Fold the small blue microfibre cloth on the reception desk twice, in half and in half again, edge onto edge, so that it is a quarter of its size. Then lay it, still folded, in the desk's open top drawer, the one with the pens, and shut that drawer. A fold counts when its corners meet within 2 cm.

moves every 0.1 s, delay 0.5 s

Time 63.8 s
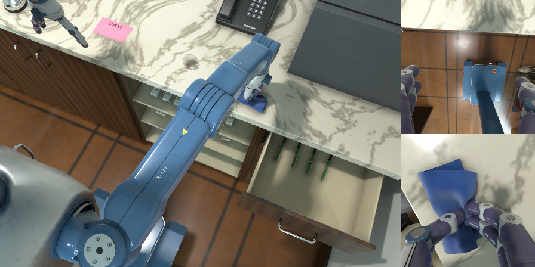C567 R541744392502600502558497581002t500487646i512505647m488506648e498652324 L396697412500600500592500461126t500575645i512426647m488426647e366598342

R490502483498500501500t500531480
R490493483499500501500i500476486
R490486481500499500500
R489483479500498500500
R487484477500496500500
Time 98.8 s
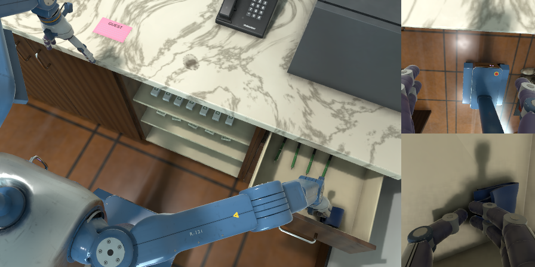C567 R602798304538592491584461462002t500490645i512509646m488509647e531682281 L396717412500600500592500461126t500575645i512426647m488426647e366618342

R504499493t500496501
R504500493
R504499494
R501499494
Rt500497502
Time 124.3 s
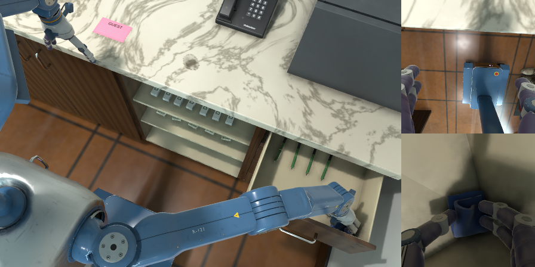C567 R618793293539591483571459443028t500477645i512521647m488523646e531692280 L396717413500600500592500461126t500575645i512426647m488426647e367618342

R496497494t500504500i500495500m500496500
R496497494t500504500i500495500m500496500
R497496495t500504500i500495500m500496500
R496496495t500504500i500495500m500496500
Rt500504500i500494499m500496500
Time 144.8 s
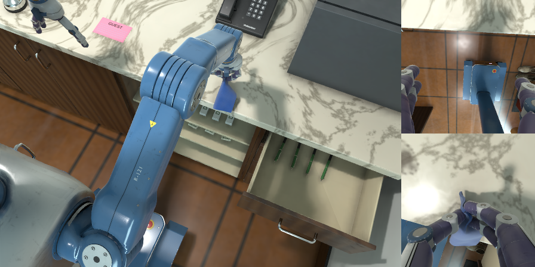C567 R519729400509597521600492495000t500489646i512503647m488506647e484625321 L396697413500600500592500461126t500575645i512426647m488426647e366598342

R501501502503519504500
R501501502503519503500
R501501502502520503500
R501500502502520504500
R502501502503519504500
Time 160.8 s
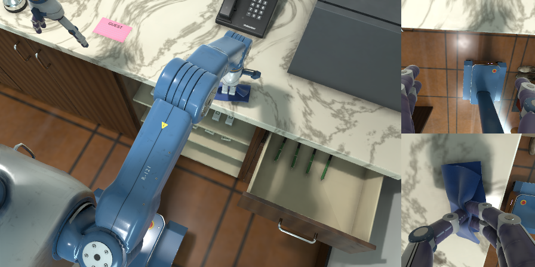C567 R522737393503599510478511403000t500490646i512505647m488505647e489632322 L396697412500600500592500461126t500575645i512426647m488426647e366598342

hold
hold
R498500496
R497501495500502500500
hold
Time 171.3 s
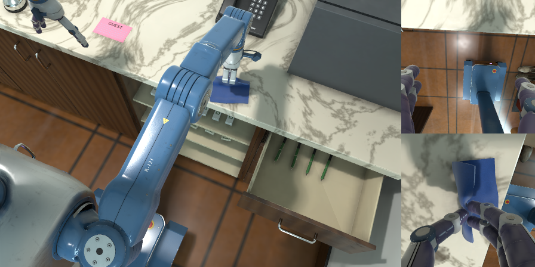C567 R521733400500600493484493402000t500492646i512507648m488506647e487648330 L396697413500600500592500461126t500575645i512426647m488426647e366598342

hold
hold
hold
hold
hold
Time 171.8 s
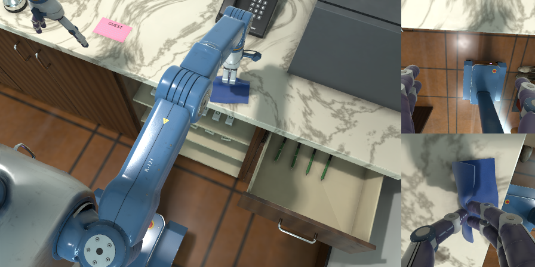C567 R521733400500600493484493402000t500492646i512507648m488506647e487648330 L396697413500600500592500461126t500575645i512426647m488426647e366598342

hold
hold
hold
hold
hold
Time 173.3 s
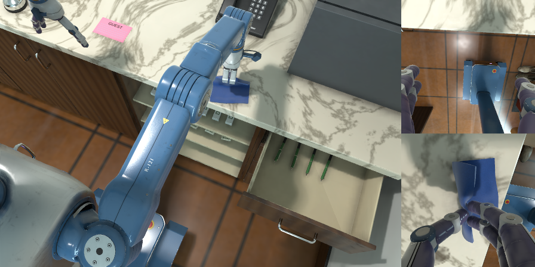C567 R521733400500600493484493402000t500492646i512507648m488506647e487648330 L396697413500600500592500461126t500575645i512426647m488426647e366598342

hold
hold
hold
hold
hold
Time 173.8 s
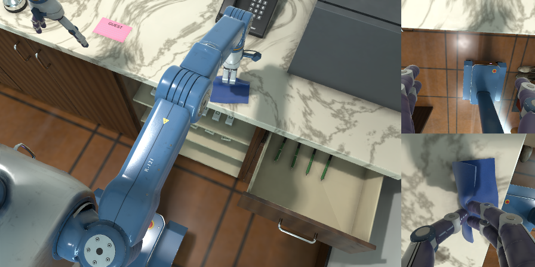C567 R521733400500600493484493402000t500492646i512507648m488506647e487648330 L396697413500600500592500461126t500575645i512426647m488426647e366598342

hold
hold
hold
hold
hold
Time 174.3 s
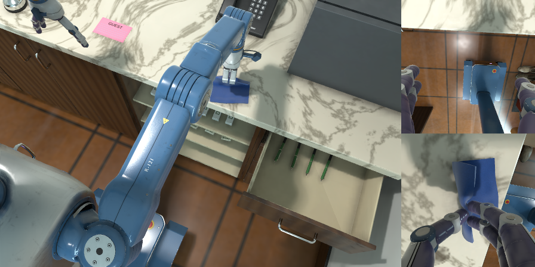C567 R521733400500600493484493402000t500492646i512507648m488506647e487648330 L396697413500600500592500461126t500575645i512426647m488426647e366598342

hold
hold
hold
hold
hold
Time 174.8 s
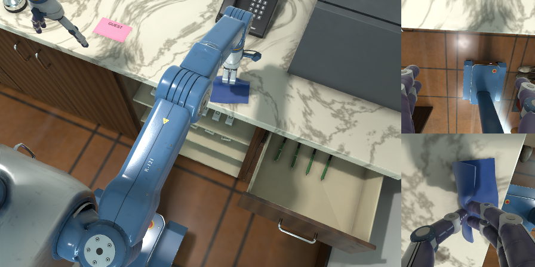C567 R521733400500600493484493402000t500492646i512507648m488506647e487648330 L396697413500600500592500461126t500575645i512426647m488426647e366598342

hold
hold
hold
hold
hold
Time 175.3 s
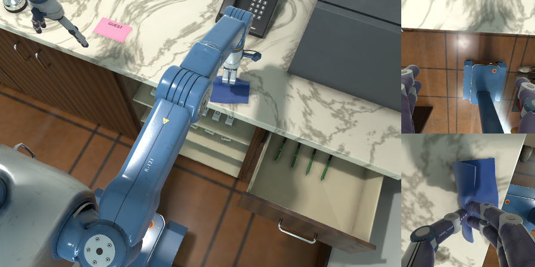C567 R521733400500600493484493402000t500492646i512507648m488506647e487648330 L396697413500600500592500461126t500575645i512426647m488426647e366598342

hold
hold
hold
hold
hold
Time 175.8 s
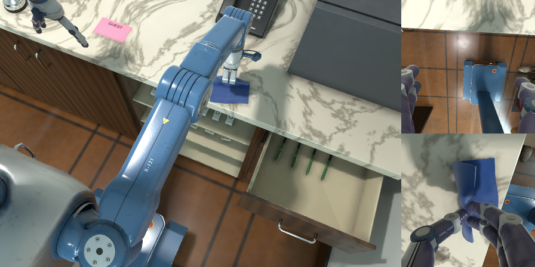C567 R521733400500600493484493402000t500492646i512507648m488506647e487648330 L396697413500600500592500461126t500575645i512426647m488426647e366598342

hold
hold
hold
hold
hold
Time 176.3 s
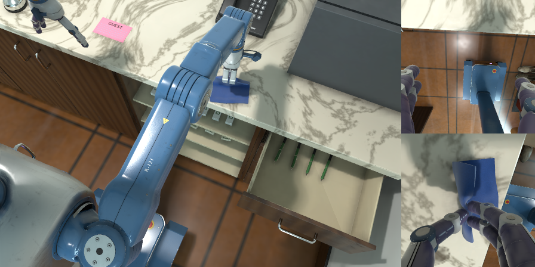C567 R521733400500600493484493402000t500492646i512507648m488506647e487648330 L396697413500600500592500461126t500575645i512426647m488426647e366598342

hold
hold
hold
hold
hold
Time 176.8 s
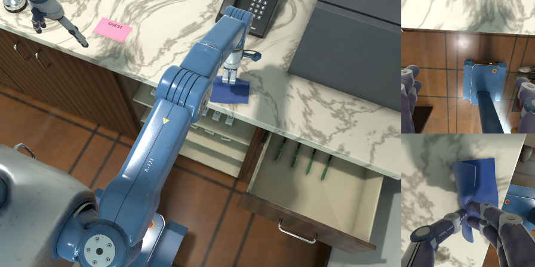C567 R521733400500600493484493402000t500492646i512507648m488506647e487648330 L396697413500600500592500461126t500575645i512426647m488426647e366598342

hold
hold
hold
hold
hold
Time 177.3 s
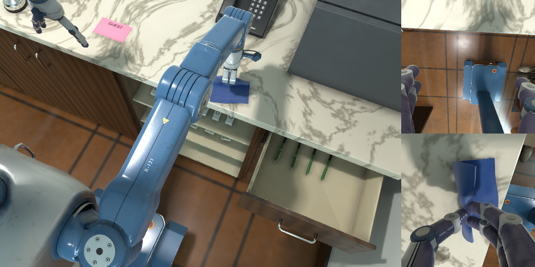C567 R521733400500600493484493402000t500492646i512507648m488506647e487648330 L396697413500600500592500461126t500575645i512426647m488426647e366598342

hold
hold
hold
hold
hold
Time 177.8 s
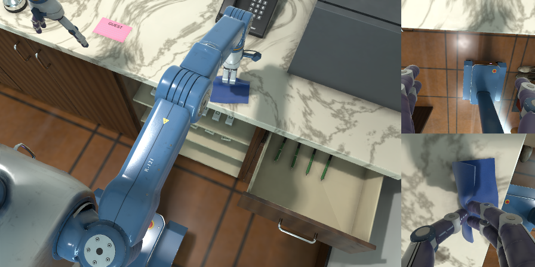C567 R521733400500600493484493402000t500492646i512507648m488506647e487648330 L396697413500600500592500461126t500575645i512426647m488426647e366598342

hold
hold
hold
hold
hold
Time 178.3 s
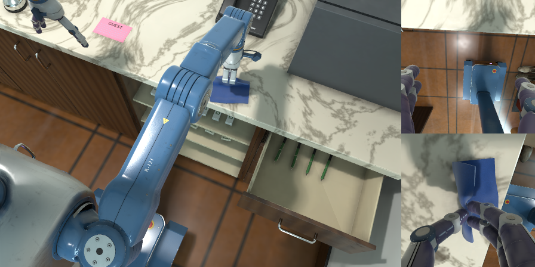C567 R521733400500600493484493402000t500492646i512507648m488506647e487648330 L396697413500600500592500461126t500575645i512426647m488426647e366598342

hold
hold
hold
hold
hold
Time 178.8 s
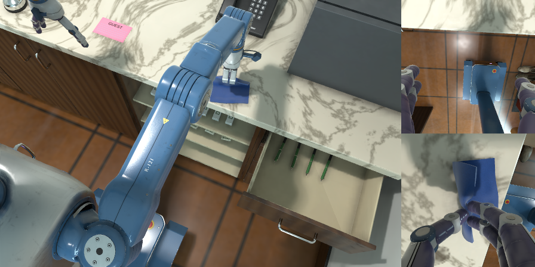C567 R521733400500600493484493402000t500492646i512507648m488506647e487648330 L396697413500600500592500461126t500575645i512426647m488426647e366598342

hold
hold
hold
hold
hold
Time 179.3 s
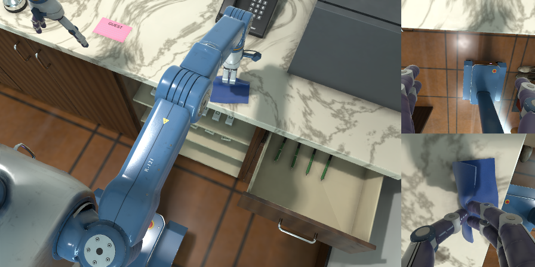C567 R521733400500600493484493402000t500492646i512507648m488506647e487648330 L396697413500600500592500461126t500575645i512426647m488426647e366598342

hold
hold
hold
hold
hold
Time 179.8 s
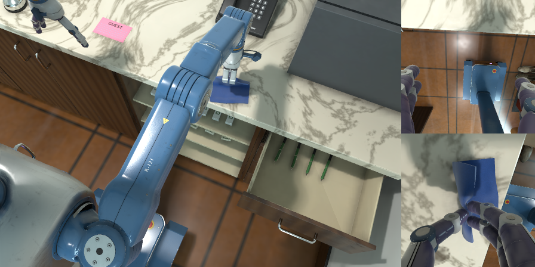C567 R521733400500600493484493402000t500492646i512507648m488506647e487648330 L396697413500600500592500461126t500575645i512426647m488426647e366598342

hold
hold
hold
R492509478500499501500
R494507476505497500500
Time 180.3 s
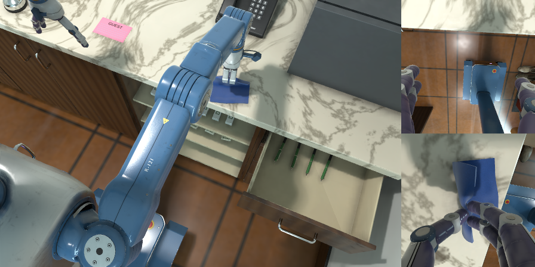C567 R521733400500600493484493402000t500492646i512507648m488506647e487648330 L396697413500600500592500461126t500575645i512426647m488426647e366598342

R495503475507496499500
R496503475508496499500
R496505477508497500500
R497507481507498500500
R499508487506499499500
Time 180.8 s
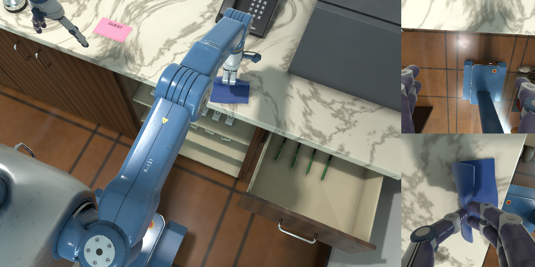C567 R521733400500600495484495401000t500492646i512507648m488506647e487645329 L397697413500600500592500461126t500575645i512426647m488426647e366598342

R499509489505499499500
R499510489505500500500
R499508490504500500500
R499505493503500499500
hold
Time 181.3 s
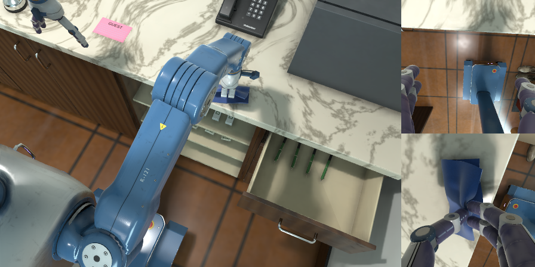C567 R520736390501600509490509401000t500491646i512507648m488505647e488629321 L396697412500600500592500461126t500575645i512426647m488426647e366598342

hold
hold
hold
hold
hold
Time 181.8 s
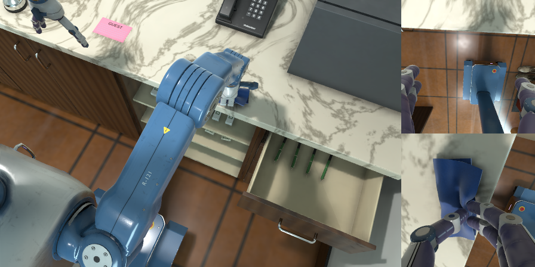C567 R519741386502598517491517402000t500491646i512507648m488505647e491627318 L397697412500600500592500461126t500575645i512426647m488426647e366598342

R500498498
hold
hold
hold
R501500496500497500500
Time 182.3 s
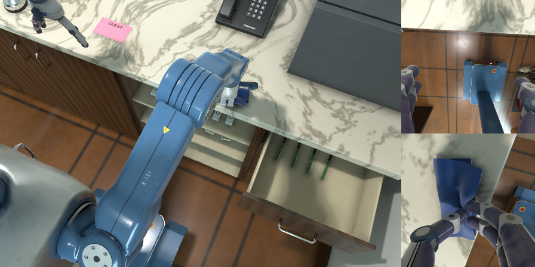C567 R519741386502599517491517402000t500491646i512507648m488505647e491627318 L396697412500600500592500461126t500575645i512426647m488426647e366598342

R502501495500494499500
hold
hold
hold
Ri500490496
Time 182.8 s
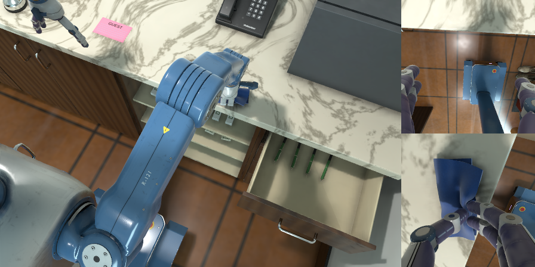C567 R519741387502599517491517402000t500491646i512507648m488505647e491627318 L396697413500600500592500461126t500575645i512426647m488426647e366598342

Rt500506496i500496497m500498498
Rt500496498i500506498m500508499
Rt500488499i500512499m500514500
Rt500487500i500513500m500515501
Rm500509501
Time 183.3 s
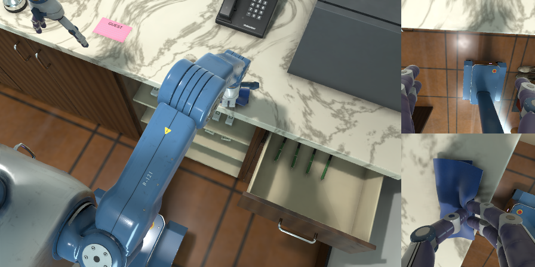C567 R520741386502599517497517402000t500491646i512507648m488505647e491627318 L396697413500600500592500461126t500575645i512426647m488426647e366598342

Rt500496500i500504500m500504500
Rt500499500
R500498497
R500491496
R500482495500499500500t500501500
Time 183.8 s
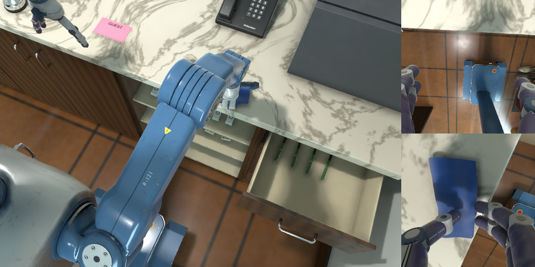C567 R520741386502599517497517402021t500480645i512518647m488518647e491627318 L396697413500600500592500461126t500575645i512426647m488426647e366598342

R502478496499497499500
R504479498498494499500
R506484501497488498500
R508489504496484498500
R509492505495482498500
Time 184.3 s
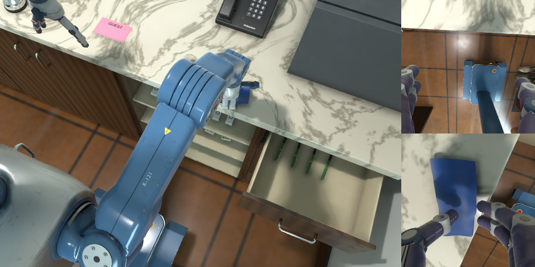C567 R520739385502599517497517402025t500478645i512520647m488520647e491626317 L397697413500600500592500461126t500575645i512426647m488426647e366598342

R509492505495482498500
R509492505495482497500
R508492505496482497500
R507494503497485498500
R505495502497489498500
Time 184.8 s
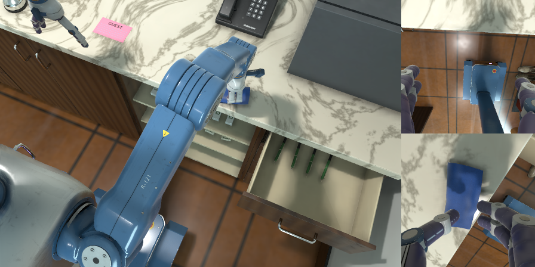C567 R523731387501599513516512402024t500479645i512520647m488520647e491623315 L396697412500600500592500461126t500575645i512426647m488426647e366598342

R503497500498494499500
hold
hold
hold
R497501495500505500500
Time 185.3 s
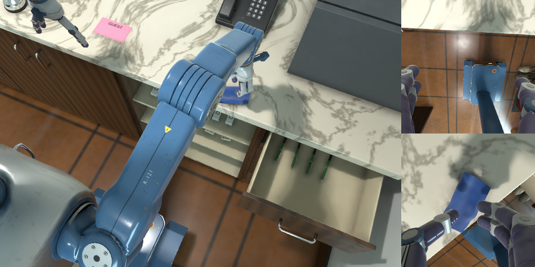C567 R527728390502600506545504411024t500479645i512520647m488520647e491628319 L396697413500600500592500461126t500575645i512426647m488426647e366598342

R495505493499510500500
R493508492498514500500
R492510492498517500500
R491511491498518500500
R491511491497518501500
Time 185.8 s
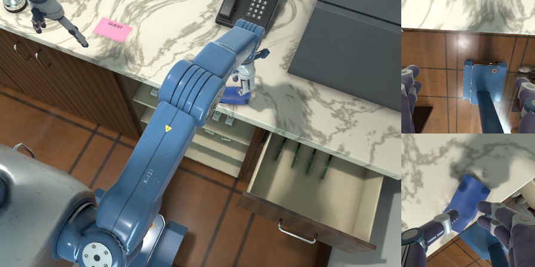C567 R528728391503600504548503412024t500479645i512520647m488520647e491630320 L396697412500600500592500461126t500575645i512426647m488426647e366598342

R491510491497518501500
R492511491497518501500
R493511492498517500500
R493511493498515500500
R495512494499509500500
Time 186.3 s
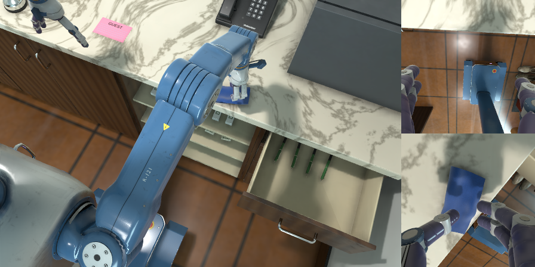C567 R524733388503600500522500403024t500479645i512520647m488520647e490630321 L396697413500600500592500461126t500575645i512426647m488426647e366598342

R497512496
R499511497
R499510497
R499506497
hold
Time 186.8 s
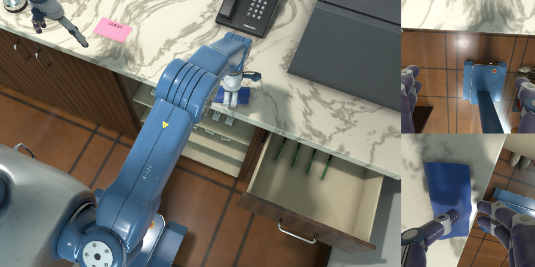C567 R521738385501600495495495400024t500479645i512520647m488520647e489633323 L396697413500600500592500461126t500575645i512426647m488426647e366598342

hold
Rt500499500
Rt500504500i500495500m500495500
hold
Rt500504500i500495500m500495500
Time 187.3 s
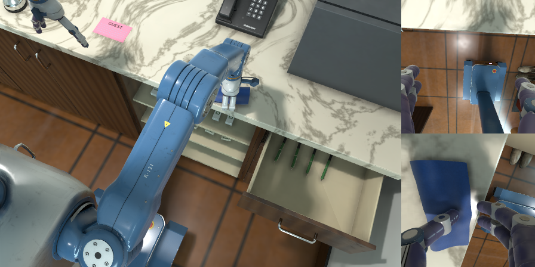C567 R521744385501600495492495400024t500479645i512520647m488520647e489636324 L396697413500600500592500461126t500575645i512426647m488426647e366598342

Rt500504500i500495500m500495500
Rt500504500i500495500m500495500
Rt500504500i500495500m500495500
Rt500504500i500495500m500495500
Rt500504500i500495500m500495500
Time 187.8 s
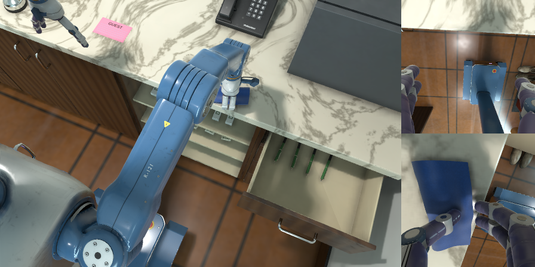C567 R520744385501600495492495400017t500482645i512516647m488516647e489636324 L396697413500600500592500461126t500575645i512426647m488426647e366598342

Rt500504500i500495500m500494500
Rt500505500i500494500m500494500
Rt500505500i500494500m500494500
Rt500506499i500493499m500493499
R500500497t500505498i500495498m500495498
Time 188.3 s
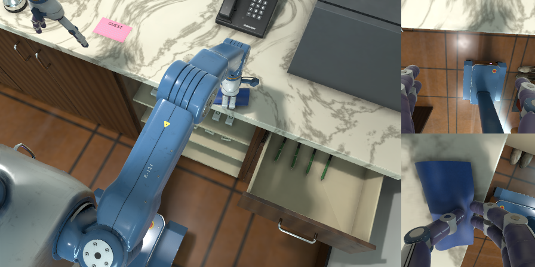C567 R520744385501600495492495400005t500488645i512510647m488510647e489636324 L396697413500600500592500461126t500575645i512426647m488426647e366598342

Rt500509496i500492496m500492496
Rt500513494i500490495m500490495
hold
R499499498t500512495
R499494500501501500500
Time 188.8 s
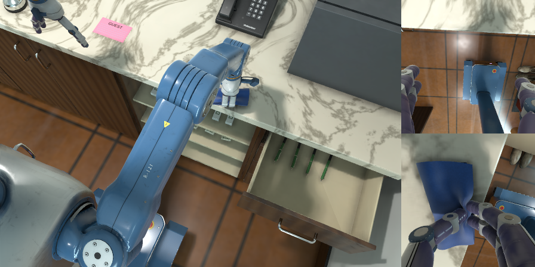C567 R520744385501600495492495400000t500489647i512505648m488505648e489636324 L396697412500600500592500461126t500575645i512426647m488426647e366598342

R499489503502501500500
R499485507503501500500
R499484509503501499500
R499485510502502499500
R499486511
